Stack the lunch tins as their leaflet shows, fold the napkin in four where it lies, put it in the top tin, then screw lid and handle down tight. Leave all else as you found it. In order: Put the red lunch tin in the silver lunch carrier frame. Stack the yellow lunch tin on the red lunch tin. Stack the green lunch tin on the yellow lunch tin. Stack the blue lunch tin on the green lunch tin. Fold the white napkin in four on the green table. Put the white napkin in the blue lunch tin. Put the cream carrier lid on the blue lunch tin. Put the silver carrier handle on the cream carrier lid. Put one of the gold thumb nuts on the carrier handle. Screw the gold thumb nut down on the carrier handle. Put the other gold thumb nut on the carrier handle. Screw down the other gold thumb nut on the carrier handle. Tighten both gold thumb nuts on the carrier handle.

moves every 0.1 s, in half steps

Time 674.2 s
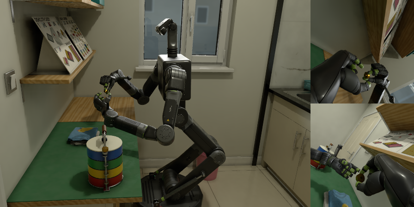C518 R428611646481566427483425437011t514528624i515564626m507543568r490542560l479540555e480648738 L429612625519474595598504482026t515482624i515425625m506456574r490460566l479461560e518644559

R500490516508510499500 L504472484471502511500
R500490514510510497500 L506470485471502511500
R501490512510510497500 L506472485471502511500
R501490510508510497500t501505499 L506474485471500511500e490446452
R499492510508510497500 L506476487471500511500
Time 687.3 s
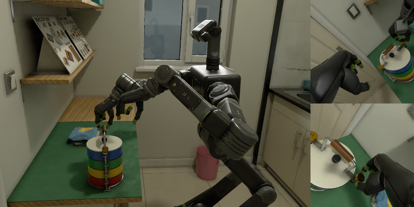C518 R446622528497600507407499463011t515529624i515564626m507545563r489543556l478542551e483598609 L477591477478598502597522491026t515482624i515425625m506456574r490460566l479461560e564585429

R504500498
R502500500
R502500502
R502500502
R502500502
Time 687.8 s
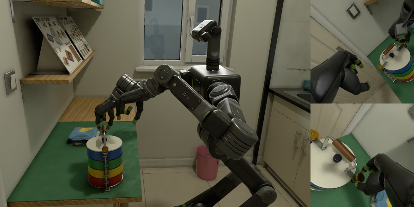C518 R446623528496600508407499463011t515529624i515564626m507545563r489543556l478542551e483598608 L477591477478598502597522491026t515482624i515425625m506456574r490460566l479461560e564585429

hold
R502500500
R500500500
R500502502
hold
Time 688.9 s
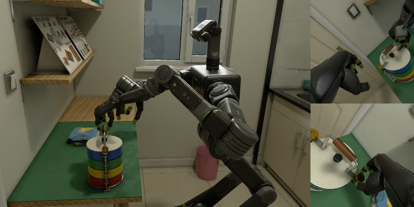C518 R446624528496600508407499463011t515529624i515564626m507545563r489543556l478542551e484599608 L477591477478598502597522491026t515482624i515425625m506456574r490460566l479461560e564585429

R504498502498502498500
R502500504496502498500
R502500504492500497500
R501500506492500497500
R501500506494500497500
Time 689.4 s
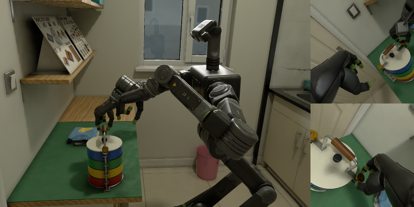C518 R446624528498600504407500463011t515529624i515564626m507545563r489543556l478542551e484600609 L477591477478598502597522491026t515482624i515425625m506456574r490460566l479461560e564585429

R502500504496500498500
hold
hold
R502500502
hold
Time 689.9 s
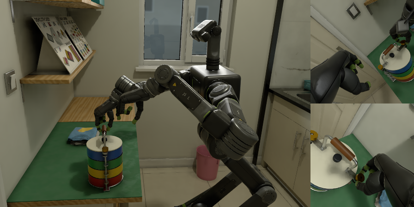C518 R446625528499600503407500463011t515529624i515564626m507545563r489543556l478542551e484601610 L477591477478598502597522491026t515482624i515425625m506456574r490460566l479461560e564585429

R502500502
R504500502
hold
R504500502t500509498i502488496r500500499
R504500502
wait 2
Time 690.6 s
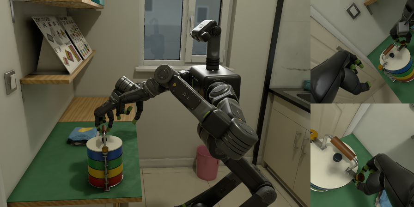C518 R446626528499600503407500464011t515529624i516564625m507545563r490543556l478542551e484601610 L477591477478598502597522491026t515482624i515425625m506456574r490460566l479461560e564585429

R502498502498500500500
hold
R502498502496500500500
hold
hold
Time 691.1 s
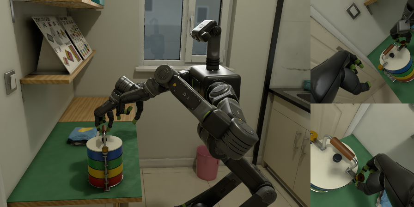C518 R446626528499600501407500464011t515529624i516564625m507545563r490543556l478542551e484602611 L477591477478598502597522491026t515482624i515425625m506456574r490460566l479461560e564585429

Rt501510498i501491498m500500501
Rt500500499i500501500m500500502r500500501l500500501
Rt500495500i501505500r500499502l500499502
R502498500498500500500t496496500i504503500m500500503r500499503
Rt490499500i510500500l501499502
Rt486505500i513495500m500500502r500500502l501500502
Rt487508500i512493500m500500502
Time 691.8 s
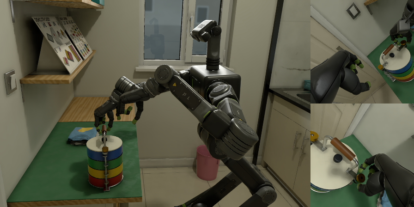C518 R446626528500600500407500464014t505526624i526566625m507545566r490542559l478541553e484602611 L477591477478598502597522491026t515482624i515425625m506456574r490460566l479461560e564585429

Rt494508500i505492499r500500501
Rt503510500i498491499r500500501l500500501
Rt509511499i493489497
Rt511508500m500500501
R500498502
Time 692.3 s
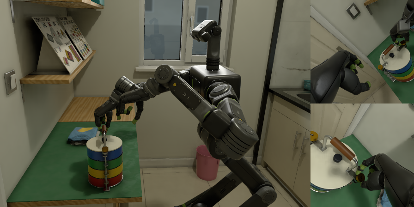C518 R446626528500600500407500464001t501535625i528557625m507545568r490542561l478541555e484602611 L477591477478598502597522491026t515482624i515425625m506456574r490460566l479461560e564585429

Rt510506499i495494497r500500501
Rt511507498i495494497
Rt511507498i494494497
Rt511508497i494493497l500500501
Rt511509497i494493497
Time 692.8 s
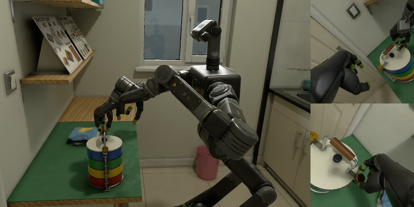C518 R446626528500600500407500464007t508531625i522560625m507545569r490542562l478541555e484602611 L477591477478598502597522491026t515482624i515425625m506456574r490460566l479461560e564585429

Rt511510497i495492497
hold
Rt504500500i497502500
Rt502498499i498504500m500500501
Rt501495499i498506500
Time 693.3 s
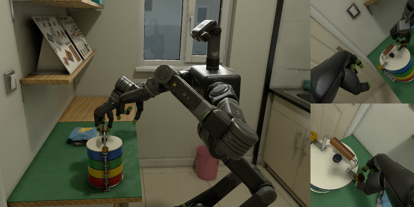C518 R446626528500600500407500464012t515528625i516565625m507545569r490542562l478541556e484602611 L477591477478598502597522491026t515482624i515425625m506456574r490460566l479461560e564585429

Rt499496500i501504500
Rt492499500i507501500
Rt486504500i513496500
Rt485508500i514493500
Rt491508500i509492500
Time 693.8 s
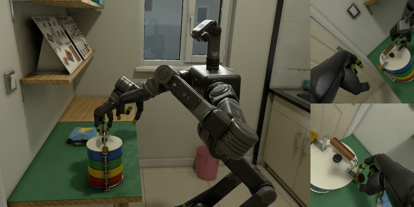C518 R446626528500600500407500464012t502528625i528565625m507545570r490542562l478541556e484602611 L477591477478598502597522491026t515482624i515425625m506456574r490460566l479461560e564585429

Rt499509500i501492499
Rt507511499i495489497
Rt509511499i493489497
Rt510507500i495493498
Ri496494498
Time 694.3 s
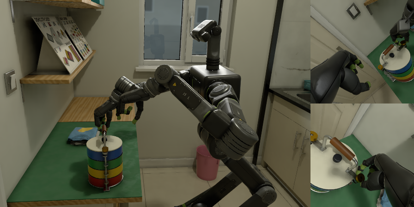C518 R446626528500600500407500464001t501535625i528557625m507545570r490542562l478541556e484602611 L477591477478598502597522491026t515482624i515425625m506456574r490460566l479461560e564585429

Rt511506499i496494497
Rt511507498i494494497
Rt512507497
Rt512508497i493493497
Rt512510497i494492497
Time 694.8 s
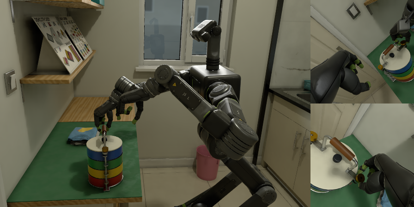C518 R446626528500600500407500464008t507530624i522561625m507545570r490542562l478541556e484602611 L477591477478598502597522491026t515482624i515425625m506456574r490460566l479461560e564585429

Rt511511497i495491497
Rt509512497
Rt504499500i498502500
Rt502496500i499505500
hold
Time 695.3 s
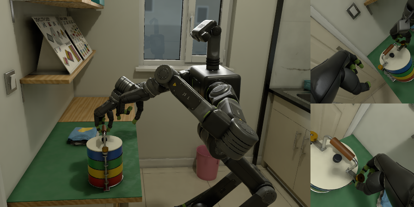C518 R446626528500600500407500464012t515528625i515564626m507545570r490542562l478541556e484602611 L477591477478598502597522491026t515482624i515425625m506456574r490460566l479461560e564585429

Rt495498500i505503500
Rt488501500i511499500
Rt485506500i515495500
Rt487508499i512493499
Rt495509499i504492499
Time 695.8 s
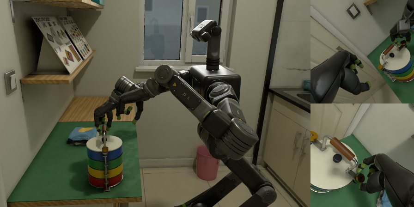C518 R446626528500600500407500464010t500530625i530563625m507545570r490542562l478541556e484602611 L477591477478598502597522491026t515482624i515425625m506456574r490460566l479461560e564585429

Rt504510499i497490498
Rt509511499i493488497
Rt511507500i495492498
Ri495493498
Rt510506499i495494497
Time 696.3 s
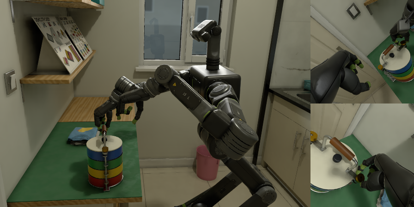C518 R446626528500600500407500464002t502534625i528558625m507545570r490542562l478541556e484602611 L477591477478598502597522491026t515482624i515425625m506456574r490460566l479461560e564585429

Rt511507499i494494497
Rt512507498i494494497
Rt513508497i494493497
Rt513509497i495492497
Rt511511497i495491497
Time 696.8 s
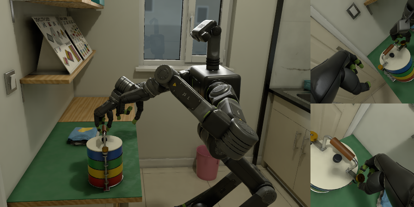C518 R446626528500600500407500463009t510529625i520562625m507545570r490542562l478541556e484602611 L477591477478598502597522491026t515482624i515425625m506456574r490460566l479461560e564585429

Rt510512497
Rt505500500i497501500
Rt503497500i499504500
Rt501496500i499505500
Rt497497499i502504499
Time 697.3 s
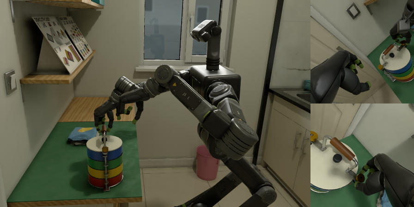C518 R446626528500600500407500464014t516527625i515566625m507545570r490542562l478541556e484602611 L477591477478598502597522491026t515482624i515425625m506456574r490460566l479461560e564585429

Rt490500500i508501500
Rt485504500i513496500
Rt486508500i514492500
Rt493509499i508492499
Rt501510500i500491499
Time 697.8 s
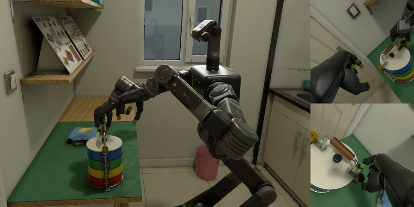C518 R446626528500600500407500464009t500530625i531563625m507545570r490542562l478541556e484602611 L477591477478598502597522491026t515482624i515425625m506456574r490460566l479461560e564585429

Rt507511499i494489498
Rt509511499i493489497
Rt510507500i495493498
Rt510506499
Rt511506498i495494497
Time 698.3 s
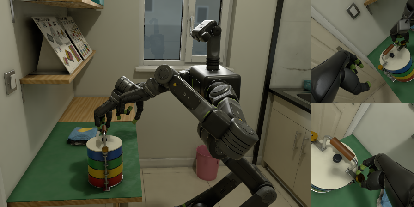C518 R446626528500600500407500464002t502534625i528558625m507545570r490542562l478541556e484602611 L477591477478598502597522491026t515482624i515425625m506456574r490460566l479461560e564585429

Rt512507498i494494497
Rt512508497i493494496
Rt512509497i493493496
Rt512510497i494492497
hold
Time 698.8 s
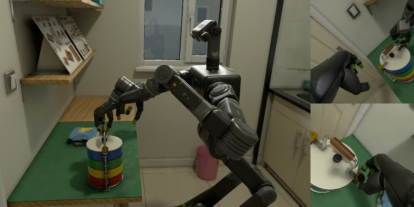C518 R446626528500600500407500464010t511529625i518563625m507545570r490542562l478541556e484602611 L477591477478598502597522491026t515482624i515425625m506456574r490460566l479461560e564585429

Rt509512497
Rt503498500i498502500
Rt502495500i499505500
Rt499496500i500505500
Rt494498500i506502500
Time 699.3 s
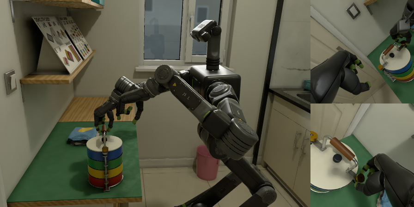C518 R446626528500600500407500464016t516525625i515567625m507545570r490542562l478541556e484602611 L477591477478598502597522491026t515482624i515425625m506456574r490460566l479461560e564585429

Rt487503500i512498500
Rt484507500i514493500
Rt489509500i510492500
Rt498509499i503492499
Rt506511499i496490498
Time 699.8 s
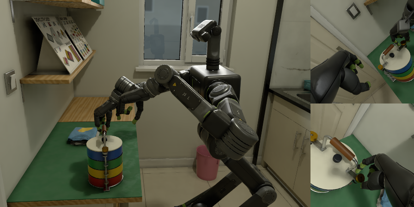C518 R446626528500600500407500464005t499533625i531560625m507545570r490542562l478541556e484602611 L477591477478598502597522491026t515482624i515425625m506456574r490460566l479461560e564585429

Rt509511499i493489497
Rt510507500i495493498
hold
Rt510507498i495494497
Rt511507498i494494497
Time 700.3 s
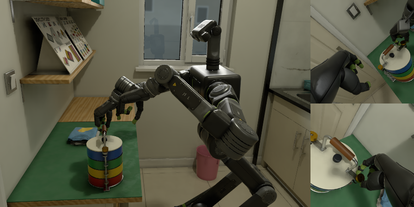C518 R446626528500600500407500464003t502534625i527558625m507545570r490542562l478541556e484602611 L477591477478598502597522491026t515482624i515425625m506456574r490460566l479461560e564585429

Rt512507498i493494497
Rt513508498i494493497
Rt513510497i495492497
Rt512511497i496491497
Rt509512496i497490497
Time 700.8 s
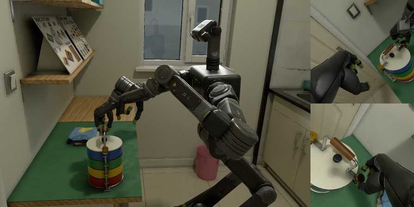C518 R446626528500600500407500464010t512529625i518563625m507545570r490542562l478541556e484602611 L477591477478598502597522491026t515482624i515425625m506456574r490460566l479461560e564585429

Rt504500500i497502500
Rt502497500i498504500
Rt501496500i499505500
R502498502t496497499i503503499
Rt489500499i510500499
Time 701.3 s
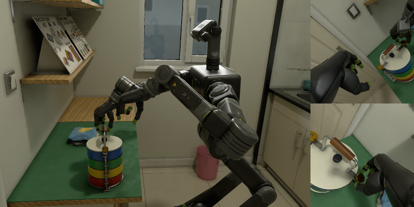C518 R446626528500600500407500464017t515525625i515568625m507545570r490542562l478541556e484602611 L477591477478598502597522491026t515482624i515425625m506456574r490460566l479461560e564585429

Rt485505500i515495500
Rt486508500i513493500
Rt494509500i506492500
Rt503510500i498491499
Rt509511499i494489497
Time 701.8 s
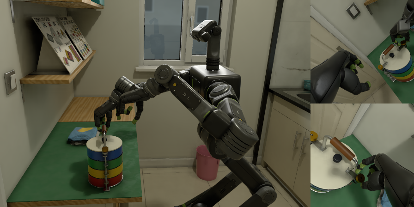C518 R446626528500600500407500464003t500534625i530558625m507545570r490542562l478541556e484602611 L477591477478598502597522491026t515482624i515425625m506456574r490460566l479461560e564585429

Rt511507500i494491498
Ri495493498
Rt510506499i495493497
Rt511507498i495493497
Rt511507498i494494497
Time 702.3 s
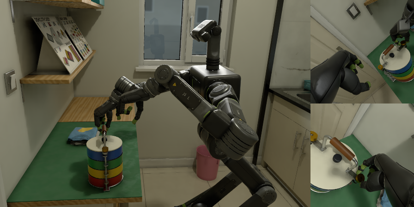C518 R446626528500600500407500464004t503533625i527558625m507545570r490542562l478541556e484602611 L477591477478598502597522491026t515482624i515425625m506456574r490460566l479461560e564585429

Rt512508497i493493496
Rt512509497i493493496
Rt512511497i495491497
Rt510512497i497490497
Rt505500500i498501500
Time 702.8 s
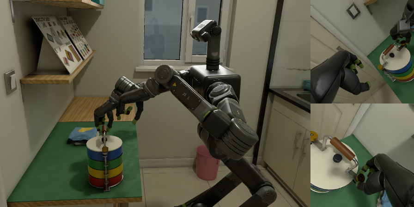C518 R446626528500600500407500463011t514529625i516563625m507545570r490542562l478541556e484602611 L477591477478598502597522491026t515482624i515425625m506456574r490460566l479461560e564585429

Rt503498500i499503500
Rt501496500i499505500
R502498502t499497500i501504500
Rt492499500i507501500
Rt486503500i513496500
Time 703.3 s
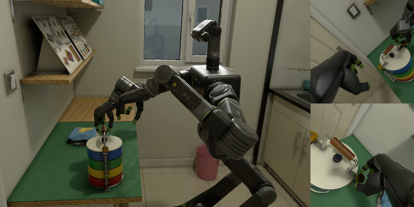C518 R446626528500600500407500464017t515525625i516568625m507545570r490542562l478541556e484602611 L477591477478598502597522491026t515482624i515425625m506456574r490460566l479461560e564585429

Rt484507500i514493500
Rt490508499i509492499
Rt499510499i501491499
Rt507511499i495489498
Rt510511499i493489497
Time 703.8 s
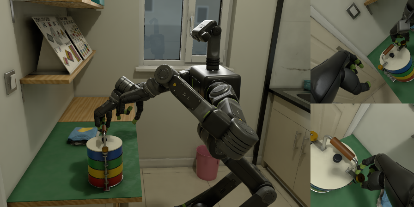C518 R446626528500600500407500464001t500535625i530557625m507545570r490542562l478541556e484602611 L477591477478598502597522491026t515482624i515425625m506456574r490460566l479461560e564585429

Rt511507500i495493498
Rt510506499i495493497
Rt511506499i495494497
Rt511507498i494494497
Rt512507498i493493497
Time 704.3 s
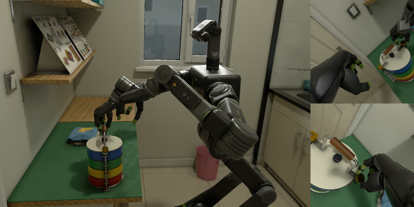C518 R446626528500600500407500464005t504532625i525559625m507545570r490542562l478541556e484602611 L477591477478598502597522491026t515482624i515425625m506456574r490460566l479461560e564585429

Rt513509497
Rt512510497i494492497
Rt511511497
hold
Rt504499500i498502500
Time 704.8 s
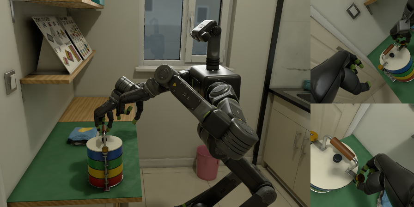C518 R446626528500600500407500463011t513529625i517563625m507545570r490542562l478541556e484602611 L477591477478598502597522491026t515482624i515425625m506456574r490460566l479461560e564585429

Rt502496500i498505500
hold
Rt495497499i504503499
Rt488501500i511499500
Rt484506500i515494500
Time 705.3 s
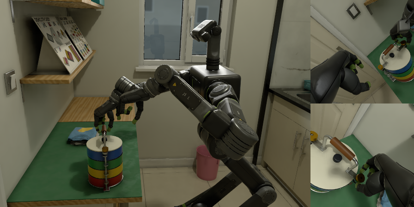C518 R446626528500600500407500464017t513525624i518568625m507545570r490542562l478541556e484602611 L477591477478598502597522491026t515482624i515425625m506456574r490460566l479461560e564585429

Rt487508500i513492500
Rt496509499i505492499
Rt505510499i497490498
Rt509511499i493489497
Rt510507500i494492498
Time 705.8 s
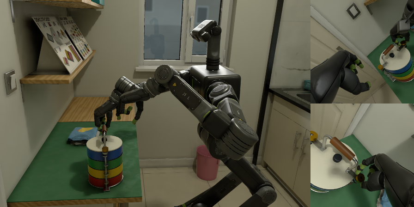C518 R446626528500600500407500464001t501535624i529557625m507545570r490542562l478541556e484602611 L477591477478598502597522491026t515482624i515425625m506456574r490460566l479461560e564585429

hold
Rt510507499i495494497
Rt511507498i494494497
Rt512507498i494494497
Rt512508498i493493497
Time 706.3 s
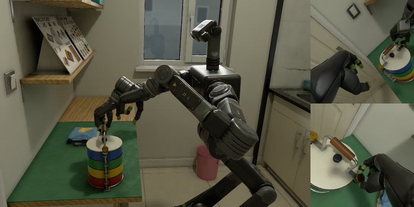C518 R446626528500600500407500464006t505532625i524560625m507545570r490542562l478541556e484602611 L477591477478598502597522491026t515482624i515425625m506456574r490460566l479461560e564585429

Rt512509497i494492497
Rt512511497i495491497
Ri497490497
Rt505500500i497501500
Rt503497500i499504500
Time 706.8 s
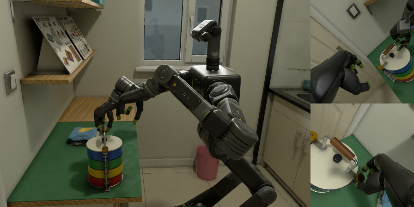C518 R446626528500600500407500464011t515528625i515564626m507545570r490542562l478541556e484602611 L477591477478598502597522491026t515482624i515425625m506456574r490460566l479461560e564585429

Rt501496499i499505499
Rt497497499i502503499
Rt491499500i508501500
R502498502t486504500i514496500
Rt485508500i514493500
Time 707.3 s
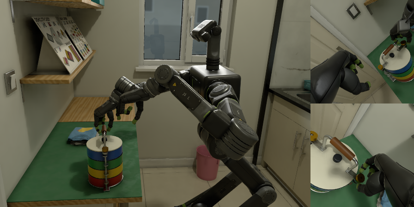C518 R446626528500600500407500464016t507526625i524567625m507545570r490542562l478541556e484602611 L477591477478598502597522491026t515482624i515425625m506456574r490460566l479461560e564585429

Rt492509500i508492500
Rt501510500i500491499
Rt508511499i494489498
Rt509511499i493489497
Rt510507500i495493498
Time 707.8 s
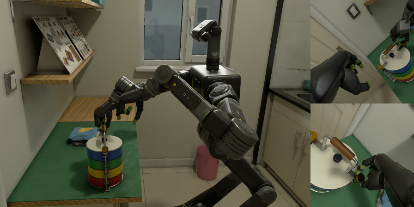C518 R446626528500600500407500464001t501535625i529557625m507545570r490542562l478541556e484602611 L477591477478598502597522491026t515482624i515425625m506456574r490460566l479461560e564585429

Rt510506499i495493497
Rt511506498i495494497
Rt512507498i494494497
Rt512508498i493493497
Rt512509497i493493496
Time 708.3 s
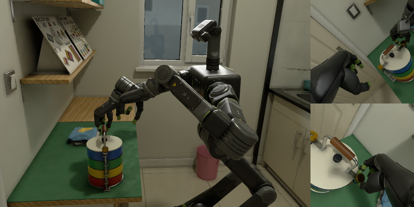C518 R446626528500600500407500464007t506531625i523561625m507545570r490542562l478541556e484602611 L477591477478598502597522491026t515482624i515425625m506456574r490460566l479461560e564585429

Rt512510497i495491497
Rt511511497i497490497
hold
Rt503498500i498502500
Rt501495500i498505500
